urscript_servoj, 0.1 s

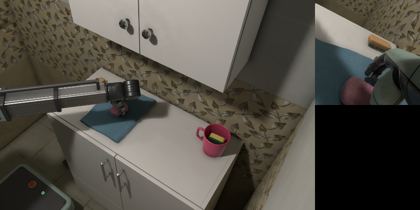R joints 43 88 165 161 34 -103 -111, 601 -387 43, 0 0 -100, 33 94 0, 72, tips 15 3 124, 24 91 125, 6 91 125, -10 41 66. Torso joints 649. Camera -49 -1029 1098, 55 35 -76, 56 -83 2
servoj([0.7529, 1.5392, 0.165, 0.161, 0.5981, -1.7914, -1.9291])
rq_move(62)
set_thumb([0.015, 0.003, 0.124])
set_index([0.024, 0.091, 0.125])
set_middle([0.006, 0.091, 0.125])
set_ring([-0.010, 0.041, 0.066])
set_torso([0.649])

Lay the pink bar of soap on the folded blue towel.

servoj([0.7570, 1.5994, 0.155, 0.151, 0.6090, -1.8236, -1.9114])
rq_move(50)
set_thumb([0.015, -0.001, 0.124])
set_index([0.024, 0.095, 0.125])
set_middle([0.006, 0.095, 0.125])
set_ring([-0.010, 0.041, 0.065])
